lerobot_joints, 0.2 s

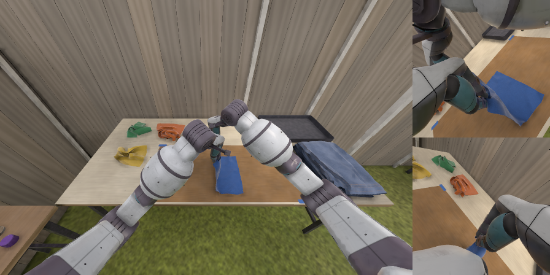R joints 51 28 -42 107 36 -83 25, 694 -44 1036, 1 1 -100, 91 41 1, 0, tips 19 44 154, 26 60 154, 6 61 153. L joints 39 16 -40 124 20 -100 28, 551 -45 1037, 1 0 -100, -91 41 -1, 0, tips 21 -44 154, 31 -62 155, 6 -60 153. Torso joints 562. Base. Head 0 42. Camera 121 0 1549, 74 0 -67, 0 -100 0
{"right_j1.pos": 51.0, "right_j2.pos": 27.6, "right_j3.pos": -41.6, "right_j4.pos": 107.2, "right_j5.pos": 35.9, "right_j6.pos": -83.2, "right_j7.pos": 24.7, "right_grip.pos": 0, "right_thumb_x.pos": 18.6, "right_thumb_y.pos": 43.7, "right_thumb_z.pos": 153.9, "right_index_x.pos": 26.0, "right_index_y.pos": 60.3, "right_index_z.pos": 153.8, "right_middle_x.pos": 6.3, "right_middle_y.pos": 60.7, "right_middle_z.pos": 153.2, "left_j1.pos": 38.7, "left_j2.pos": 15.7, "left_j3.pos": -39.8, "left_j4.pos": 124.2, "left_j5.pos": 19.5, "left_j6.pos": -99.8, "left_j7.pos": 27.9, "left_grip.pos": 0, "left_thumb_x.pos": 20.7, "left_thumb_y.pos": -44.4, "left_thumb_z.pos": 153.9, "left_index_x.pos": 30.9, "left_index_y.pos": -61.8, "left_index_z.pos": 154.7, "left_middle_x.pos": 5.8, "left_middle_y.pos": -59.6, "left_middle_z.pos": 153.2, "t1.pos": 561.8, "forward.pos": 0.0, "left.pos": 0.0, "turn_left.pos": 0.0, "pan.pos": -0.1, "tilt.pos": 42.0}

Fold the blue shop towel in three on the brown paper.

{"right_j1.pos": 52.1, "right_j2.pos": 29.4, "right_j3.pos": -40.2, "right_j4.pos": 108.4, "right_j5.pos": 38.7, "right_j6.pos": -84.4, "right_j7.pos": 23.8, "right_grip.pos": 0, "right_thumb_x.pos": 24.8, "right_thumb_y.pos": 74.0, "right_thumb_z.pos": 142.7, "right_index_x.pos": 29.0, "right_index_y.pos": 43.2, "right_index_z.pos": 146.8, "right_middle_x.pos": 6.8, "right_middle_y.pos": 55.0, "right_middle_z.pos": 150.2, "left_j1.pos": 41.6, "left_j2.pos": 13.3, "left_j3.pos": -41.0, "left_j4.pos": 123.5, "left_j5.pos": 20.0, "left_j6.pos": -102.4, "left_j7.pos": 28.9, "left_grip.pos": 0, "left_thumb_x.pos": 24.5, "left_thumb_y.pos": -73.9, "left_thumb_z.pos": 142.3, "left_index_x.pos": 28.6, "left_index_y.pos": -43.0, "left_index_z.pos": 146.3, "left_middle_x.pos": 6.4, "left_middle_y.pos": -53.6, "left_middle_z.pos": 150.2, "t1.pos": 562.0, "forward.pos": 0.1, "left.pos": 0.0, "turn_left.pos": 0.0, "pan.pos": -0.1, "tilt.pos": 41.9}
